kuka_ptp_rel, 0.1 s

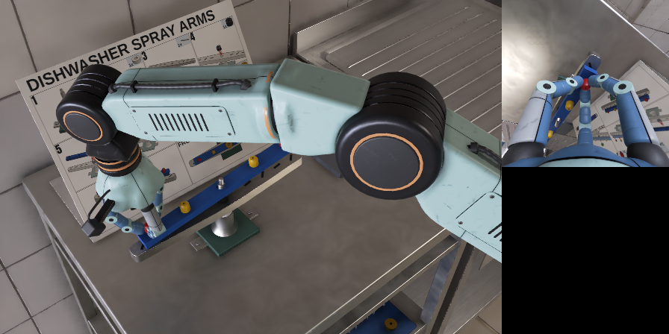R joints -47 51 46 -12 81 37, 458 457 113, 3 -12 -99, 98 22 1, 10, tips 0 -12 145, 11 6 146, -12 6 146. Torso joints 280. Camera -117 537 775, 66 -29 -70, -42 -91 -2

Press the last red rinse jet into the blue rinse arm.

GRIP(0.0)
